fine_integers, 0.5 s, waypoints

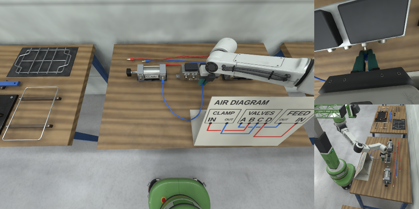R 852 -65 909, -2 0 -100, 2 -100 0, 14. Base. Head 0 69. Camera 498 195 1473, 36 0 -93, 0 -100 0
85217,-6504,90866,-31376,-277,244,1355,0,0,0,0,12013

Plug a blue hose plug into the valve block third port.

85537,-7138,90735,-31407,-223,81,0,0,-7,-4,1,12011
